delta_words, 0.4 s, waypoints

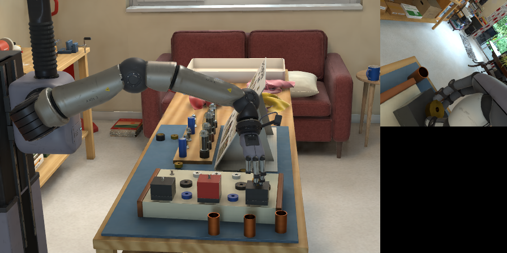R 151 605 1389, 1 100 -1, 5 -1 -100, 19, tips 12 22 104, 20 54 105, 5 53 105, -8 36 47. Base. Camera 718, -1 31 95, 100 3 0

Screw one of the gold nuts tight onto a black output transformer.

R right 1 ccw 14 open 5t500496500i500502500m500503500r500500500 B500500500
